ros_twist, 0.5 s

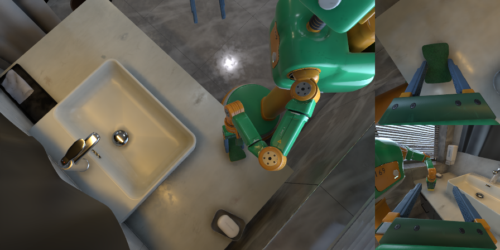R 346 -90 305, -14 97 -18, 99 14 -2, 80. L 237 311 26, -12 47 -88, 97 23 -1, 51. Camera 414 422 1109, 1 -19 -98, -100 1 -1

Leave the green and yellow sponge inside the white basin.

right_twist: {linear: {x: 0.001, y: 0.000, z: 0.000}, angular: {x: 0.00, y: 0.00, z: 0.00}}
right_gripper: {position: 0.080}
left_twist: {linear: {x: -0.038, y: 0.078, z: 0.000}, angular: {x: 0.00, y: 0.00, z: 0.00}}
left_gripper: {position: 0.050}
